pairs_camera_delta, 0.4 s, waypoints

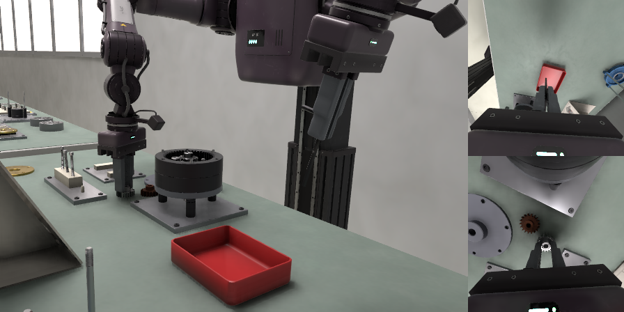R -240 62 901, -4 97 22, -35 19 -92, 19. L 104 -34 487, -23 90 38, -66 14 -74, 5. Base. Camera 293, 4 -97 -22

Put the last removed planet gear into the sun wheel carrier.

R: position x=+1 y=-7 z=-2 rotation rx=-0.1 ry=+0.0 rz=+0.0 grip=-19 | L: position x=+0 y=+0 z=+0 grip=-5 | base forward=+0 left=+0 turn_left=+0.0
